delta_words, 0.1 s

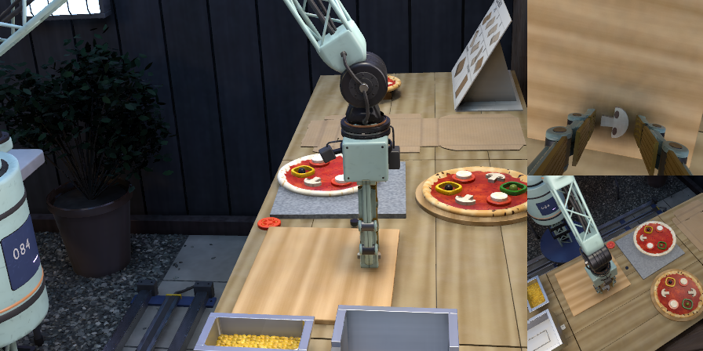R 146 743 1376, 0 100 0, 15 0 99, 60. Camera 780, -3 39 92, 100 8 0

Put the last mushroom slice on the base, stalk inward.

R down 1 close 23
